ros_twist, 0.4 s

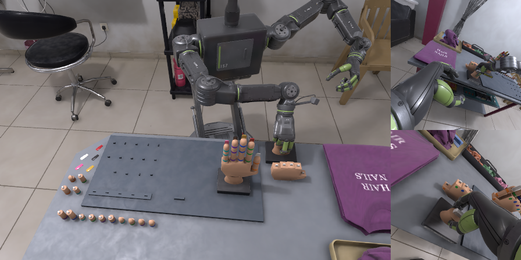R 514 94 66, 0 -1 -100, 96 -28 0, 25, tips 17 26 124, 23 66 125, 6 66 126, -10 43 56, -22 42 50. L 320 381 179, 10 -89 -45, -99 -11 -1, 50, tips 15 -14 124, 24 -79 125, 6 -80 126, -10 -40 66, -22 -39 60. Base. Camera 1055 -335 871, -65 10 -75, 19 98 -4

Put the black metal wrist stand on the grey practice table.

right_twist: {linear: {x: -0.001, y: 0.001, z: -0.005}, angular: {x: 0.00, y: 0.00, z: 0.00}}
right_gripper: {position: 0.010}
right_thumb: {thumb_x: 0.000, thumb_y: 0.000, thumb_z: 0.000}
right_index: {index_x: 0.000, index_y: 0.000, index_z: 0.000}
right_middle: {middle_x: 0.000, middle_y: 0.000, middle_z: 0.000}
right_ring: {ring_x: 0.000, ring_y: 0.000, ring_z: 0.000}
right_little: {little_x: 0.000, little_y: 0.000, little_z: 0.000}
left_twist: {linear: {x: -0.001, y: 0.001, z: 0.000}, angular: {x: 0.00, y: 0.00, z: 0.00}}
left_gripper: {position: 0.050}
left_thumb: {thumb_x: 0.000, thumb_y: 0.000, thumb_z: 0.000}
left_index: {index_x: 0.000, index_y: 0.000, index_z: 0.000}
left_middle: {middle_x: 0.000, middle_y: 0.000, middle_z: 0.000}
left_ring: {ring_x: 0.000, ring_y: 0.000, ring_z: 0.000}
left_little: {little_x: 0.000, little_y: 0.000, little_z: 0.000}
cmd_vel: {linear: {x: 0.000, y: 0.000}, angular: {z: 0.000}}
